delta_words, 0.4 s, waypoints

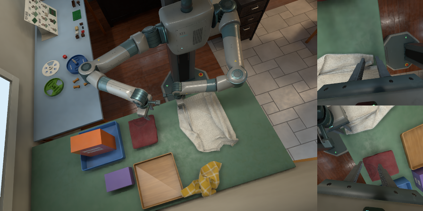R -222 1033 375, 0 100 0, -28 0 -96, 60. L -38 1220 502, 0 100 0, -24 0 97, 41. Base. Camera 1244, -15 91 38, 99 16 0

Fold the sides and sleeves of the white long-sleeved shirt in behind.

R right 0 L down 10 near 1 tipaway 0 close 5 B500500500
